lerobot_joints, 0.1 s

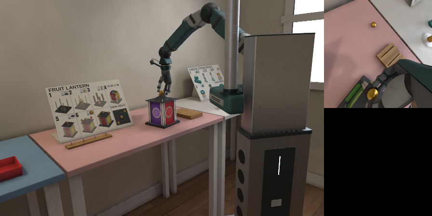R joints -41 38 88 53 92, 464 392 179, -38 47 -80, 50 -62 -60, 30, tips 15 25 124, 21 70 126, 4 69 125. Torso joints 691. Base. Camera -990 574 437, 96 -12 -24, -14 -99 -4
{"j1.pos": -40.8, "j2.pos": 38.4, "j3.pos": 88.4, "j4.pos": 53.3, "j5.pos": 92.1, "grip.pos": 31, "thumb_x.pos": 15.1, "thumb_y.pos": 24.7, "thumb_z.pos": 124.5, "index_x.pos": 21.4, "index_y.pos": 69.7, "index_z.pos": 125.7, "middle_x.pos": 3.6, "middle_y.pos": 68.9, "middle_z.pos": 125.5, "t1.pos": 690.5, "forward.pos": 0.0, "left.pos": 0.0, "turn_left.pos": 0.0}

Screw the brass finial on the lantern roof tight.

{"j1.pos": -40.6, "j2.pos": 41.1, "j3.pos": 83.6, "j4.pos": 55.5, "j5.pos": 66.9, "grip.pos": 30, "thumb_x.pos": 14.9, "thumb_y.pos": 24.8, "thumb_z.pos": 124.8, "index_x.pos": 21.4, "index_y.pos": 69.2, "index_z.pos": 125.8, "middle_x.pos": 3.6, "middle_y.pos": 68.9, "middle_z.pos": 125.5, "t1.pos": 690.5, "forward.pos": 0.0, "left.pos": 0.0, "turn_left.pos": 0.0}
